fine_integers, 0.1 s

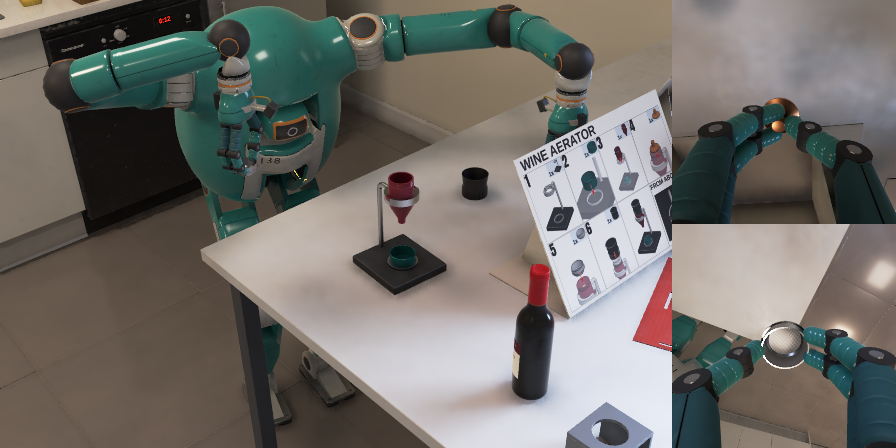R 421 -187 239, 0 0 -100, 64 -77 0, 34, tips 0 -26 145, 12 25 146, -12 25 146. L 547 462 99, 0 0 -100, -10 100 0, 0, tips 0 8 145, 12 -8 146, -12 -9 146. Base. Camera 1763 -589 979, -77 33 -54, 43 90 -6
42065,-18716,23894,-29540,-10617,-31,3400,0,-2615,14540,1152,2493,14632,-1151,2497,14632,54720,46243,9877,-1519,31336,12,0,0,843,14482,1152,-779,14639,-1151,-883,14600,0,0,0

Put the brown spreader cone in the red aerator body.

42067,-18725,23892,-29538,-10616,-33,1943,0,-1544,14279,1152,1610,14414,-1152,1661,14435,54262,43641,12477,-1515,31356,-5,0,0,432,14327,1151,-400,14502,-1151,-559,14479,-9,-19,1
